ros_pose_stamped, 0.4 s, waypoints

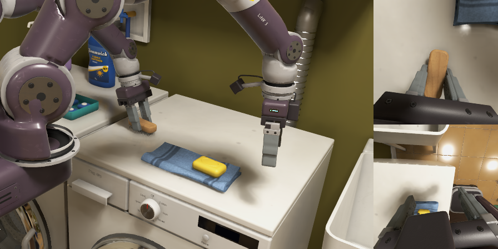R 449 -465 993, 1 -8 -100, -97 -24 1, 94. L 588 -24 877, 6 -31 -95, -99 13 -10, 36. Camera -364 -692 1400, 80 44 -41, 51 -86 9
right_pose: {position: {x: 0.4490, y: -0.4652, z: 0.9935}, orientation: {x: 0.786, y: -0.617, z: 0.027, w: 0.029}}
right_gripper: {position: 0.0935}
left_pose: {position: {x: 0.5881, y: -0.0244, z: 0.8765}, orientation: {x: 0.647, y: -0.746, z: 0.136, w: 0.081}}
left_gripper: {position: 0.0360}

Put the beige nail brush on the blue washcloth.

right_pose: {position: {x: 0.4492, y: -0.4652, z: 0.9934}, orientation: {x: 0.786, y: -0.617, z: 0.027, w: 0.029}}
right_gripper: {position: 0.0940}
left_pose: {position: {x: 0.5875, y: -0.0258, z: 0.9018}, orientation: {x: 0.647, y: -0.746, z: 0.136, w: 0.081}}
left_gripper: {position: 0.0000}
